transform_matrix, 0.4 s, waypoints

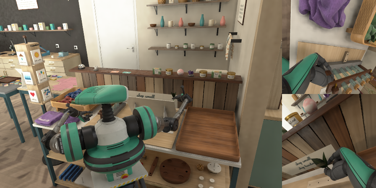R 567 -710 158, 77 47 -43, 48 -87 -10, 5, tips 15 33 124, 16 60 125, 6 44 74, -10 40 66, -22 39 60. L 701 35 117, 25 -96 -9, -24 -15 96, 7, tips 15 -31 125, 16 -62 125, 6 -44 74, -10 -40 66, -21 -39 59. Base. Camera -843 154 924, 86 -33 -40, -38 -92 -5
right matrix: 0.424 0.476 0.771 0.567 0.125 -0.874 0.471 -0.710 0.897 -0.104 -0.430 0.158; gripper: 0.005; thumb: 0.015 0.033 0.124; index: 0.016 0.060 0.125; middle: 0.006 0.044 0.074; ring: -0.010 0.040 0.066; little: -0.022 0.039 0.060
left matrix: 0.939 -0.235 0.253 0.701 0.223 -0.147 -0.964 0.035 0.264 0.961 -0.086 0.117; gripper: 0.007; thumb: 0.015 -0.031 0.125; index: 0.016 -0.062 0.125; middle: 0.006 -0.044 0.074; ring: -0.010 -0.040 0.066; little: -0.021 -0.039 0.059
base: 0.000 0.000 0.000

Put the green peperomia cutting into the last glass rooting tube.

right matrix: 0.424 0.476 0.770 0.565 0.125 -0.874 0.471 -0.709 0.897 -0.104 -0.430 0.158; gripper: 0.004; thumb: 0.015 0.035 0.124; index: 0.016 0.058 0.125; middle: 0.007 0.044 0.073; little: -0.021 0.039 0.059
left matrix: 0.938 -0.235 0.253 0.701 0.223 -0.147 -0.964 0.035 0.264 0.961 -0.086 0.117; index: 0.016 -0.062 0.126
